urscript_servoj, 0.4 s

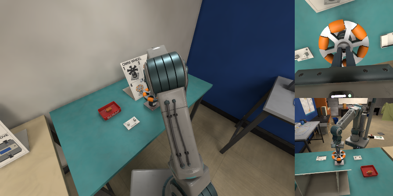R joints -30 30 -30 87 16 67 148, 597 89 144, 1 0 -100, 50 -87 1, 9. Torso joints 464. Base. Head -2 43. Camera 7 147 621, 73 -2 -68, -3 -100 0
servoj([-0.5310, 0.5212, -0.5265, 1.5159, 0.2731, 1.1687, 2.5800])
rq_move(235)
set_torso([0.464])
set_base([0.000, 0.000, 0.0000])
set_head([-0.0332, 0.7505])

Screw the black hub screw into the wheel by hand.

servoj([-0.5321, 0.5215, -0.5270, 1.5166, 0.2733, 1.1701, 2.5840])
rq_move(186)
set_base([0.000, 0.000, -0.0004])
set_head([-0.0347, 0.7502])
